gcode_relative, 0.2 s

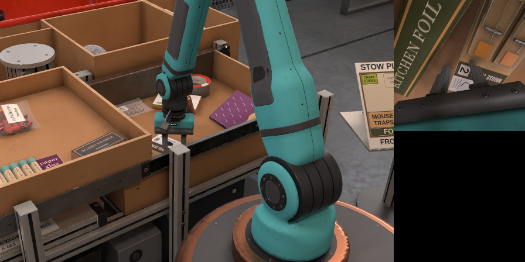R 566 -40 18, 0 -1 -100, 63 78 -1, 40. Base. Camera -516 733 891, 67 -53 -52, -61 -80 3

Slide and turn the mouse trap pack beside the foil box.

G91 G1 X-7.1 Y24.2 Z-1.0 A0.1 B0.0 C7.9 S39.8
